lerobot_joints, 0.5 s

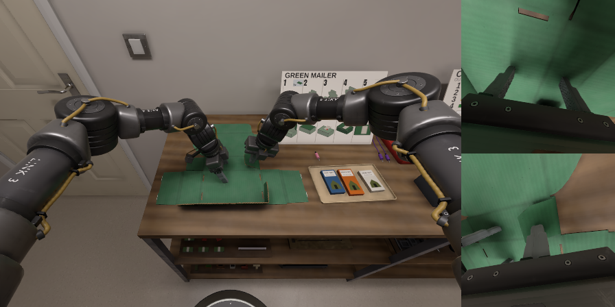R joints 90 14 -117 77 -47 3 -24, 619 -83 38, 17 24 -96, 2 -97 -24, 0. L joints 82 10 -107 70 -53 8 63, 582 24 17, 1 -34 -94, 100 2 0, 80. Torso joints 800. Base. Head 0 49. Camera 125 1 634, 66 0 -75, 0 -100 0
{"right_j1.pos": 89.7, "right_j2.pos": 13.6, "right_j3.pos": -116.8, "right_j4.pos": 76.9, "right_j5.pos": -46.8, "right_j6.pos": 2.7, "right_j7.pos": -23.8, "right_grip.pos": 0, "left_j1.pos": 82.0, "left_j2.pos": 9.6, "left_j3.pos": -106.5, "left_j4.pos": 70.1, "left_j5.pos": -52.9, "left_j6.pos": 7.7, "left_j7.pos": 63.4, "left_grip.pos": 73, "t1.pos": 800.0, "forward.pos": 0.0, "left.pos": 0.0, "turn_left.pos": 0.0, "pan.pos": 0.1, "tilt.pos": 48.6}

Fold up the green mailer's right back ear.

{"right_j1.pos": 89.9, "right_j2.pos": 14.1, "right_j3.pos": -116.5, "right_j4.pos": 77.2, "right_j5.pos": -47.1, "right_j6.pos": 2.6, "right_j7.pos": -24.1, "right_grip.pos": 0, "left_j1.pos": 81.0, "left_j2.pos": 9.1, "left_j3.pos": -107.0, "left_j4.pos": 69.0, "left_j5.pos": -52.2, "left_j6.pos": 7.5, "left_j7.pos": 62.8, "left_grip.pos": 73, "t1.pos": 799.3, "forward.pos": 0.0, "left.pos": 0.0, "turn_left.pos": 0.0, "pan.pos": 0.2, "tilt.pos": 48.6}
